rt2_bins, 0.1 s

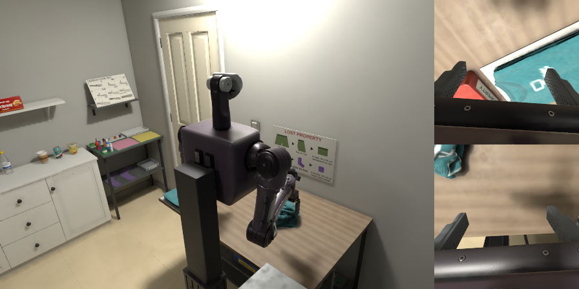R 361 -102 231, 0 0 -100, 0 -100 0, 110. L 378 375 254, 8 15 -99, -81 58 2, 110. Base. Camera -675 -740 1100, 63 67 -39, 71 -70 -7

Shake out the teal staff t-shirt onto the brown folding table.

0 128 128 128 128 128 128 0 127 119 124 128 129 114 0 128 128 128
